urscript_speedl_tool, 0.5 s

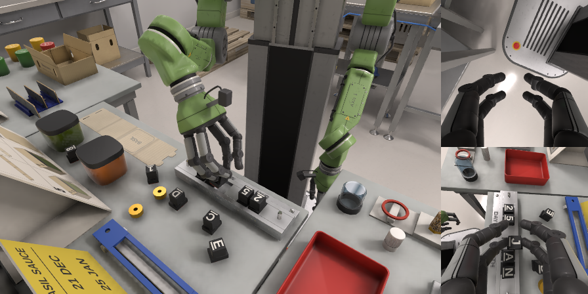R -2 378 394, 40 80 -45, -62 -12 -78, 18, tips 18 -17 147, 18 17 146, -18 18 147, -18 -18 147. L 301 740 605, 0 100 0, 5 0 100, 30, tips 18 23 147, 18 -23 146, -18 -23 146, -18 23 146. Base. Camera 1317, -2 64 77, 100 3 0

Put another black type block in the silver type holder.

speedl(in_tool([-0.017, -0.026, 0.027, 0.01, -0.02, -0.01]), a=5) # right
rq_move(219) # right
set_thumb([0.000, 0.000, 0.000]) # right
set_index([0.000, 0.000, 0.000]) # right
set_middle([0.000, 0.000, 0.000]) # right
set_ring([0.000, 0.002, -0.002]) # right
speedl(in_tool([0.000, 0.000, 0.000, 0.00, 0.00, 0.00]), a=5) # left
rq_move(193) # left
set_thumb([0.000, 0.000, 0.000]) # left
set_index([0.000, 0.000, 0.000]) # left
set_middle([0.000, 0.000, 0.000]) # left
set_ring([0.000, 0.000, 0.000]) # left
set_base([0.000, 0.000, 0.000])
